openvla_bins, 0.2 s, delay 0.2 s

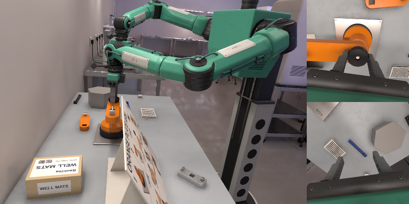R -184 -220 1214, -10 94 33, -92 -21 34, 70. L -179 -18 983, -10 94 34, 1 -34 94, 46. Base. Camera 515, 9 -94 -34

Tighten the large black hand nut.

128 128 128 128 128 128 163 128 128 128 128 128 128 96 128 128 128
